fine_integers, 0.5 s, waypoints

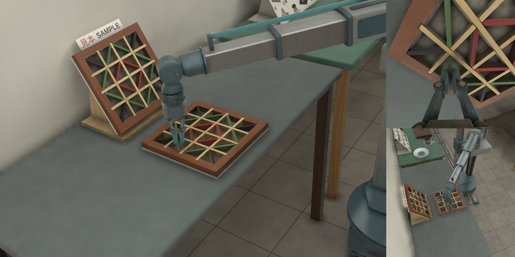R 689 -539 50, 6 6 -100, -71 71 0, 7. Camera 1592 309 910, -63 -54 -56, -61 79 -9
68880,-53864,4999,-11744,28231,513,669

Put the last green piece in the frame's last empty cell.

68873,-53850,3445,-12057,28970,29,0
